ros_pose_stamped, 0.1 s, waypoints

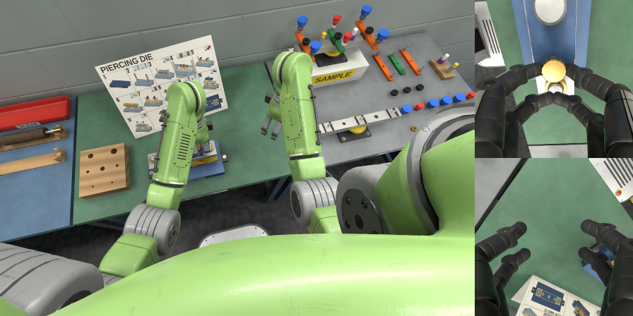R 446 -233 189, 0 0 -100, -72 70 -1, 60, tips 18 -38 146, 18 38 147, -18 38 147, -18 -38 147. L 447 26 156, 0 0 -100, 100 -8 0, 21, tips 19 18 146, 18 -19 146, -18 -5 141, -18 5 141. Base. Head -13 67. Camera 90 -14 847, 38 -9 -92, -23 -97 0
right_pose: {position: {x: 0.4460, y: -0.2332, z: 0.1894}, orientation: {x: -0.389, y: 0.921, z: -0.002, w: 0.001}}
right_gripper: {position: 0.0605}
right_thumb: {thumb_x: 0.0181, thumb_y: -0.0380, thumb_z: 0.1464}
right_index: {index_x: 0.0184, index_y: 0.0385, index_z: 0.1468}
right_middle: {middle_x: -0.0184, middle_y: 0.0385, middle_z: 0.1465}
right_ring: {ring_x: -0.0184, ring_y: -0.0382, ring_z: 0.1466}
left_pose: {position: {x: 0.4471, y: 0.0257, z: 0.1556}, orientation: {x: -0.735, y: -0.678, z: 0.002, w: 0.001}}
left_gripper: {position: 0.0209}
left_thumb: {thumb_x: 0.0186, thumb_y: 0.0180, thumb_z: 0.1463}
left_index: {index_x: 0.0184, index_y: -0.0189, index_z: 0.1462}
left_middle: {middle_x: -0.0184, middle_y: -0.0053, middle_z: 0.1414}
left_ring: {ring_x: -0.0184, ring_y: 0.0050, ring_z: 0.1415}
base: {forward: 0.0000, left: 0.0000, turn_left: 0.000}
head: {pan: -0.234, tilt: 1.171}

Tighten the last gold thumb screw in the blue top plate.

right_pose: {position: {x: 0.4465, y: -0.2327, z: 0.1894}, orientation: {x: -0.394, y: 0.919, z: -0.003, w: 0.001}}
right_gripper: {position: 0.0612}
right_thumb: {thumb_x: 0.0181, thumb_y: -0.0384, thumb_z: 0.1464}
right_index: {index_x: 0.0184, index_y: 0.0394, index_z: 0.1468}
right_middle: {middle_x: -0.0184, middle_y: 0.0388, middle_z: 0.1466}
right_ring: {ring_x: -0.0184, ring_y: -0.0388, ring_z: 0.1467}
left_pose: {position: {x: 0.4447, y: 0.0259, z: 0.1560}, orientation: {x: -0.771, y: -0.636, z: 0.002, w: 0.002}}
left_gripper: {position: 0.0064}
left_thumb: {thumb_x: 0.0184, thumb_y: -0.0074, thumb_z: 0.1345}
left_index: {index_x: 0.0184, index_y: 0.0153, index_z: 0.1292}
left_middle: {middle_x: -0.0184, middle_y: 0.0134, middle_z: 0.1310}
left_ring: {ring_x: -0.0184, ring_y: -0.0137, ring_z: 0.1310}
base: {forward: 0.0004, left: 0.0001, turn_left: 0.000}
head: {pan: -0.234, tilt: 1.170}
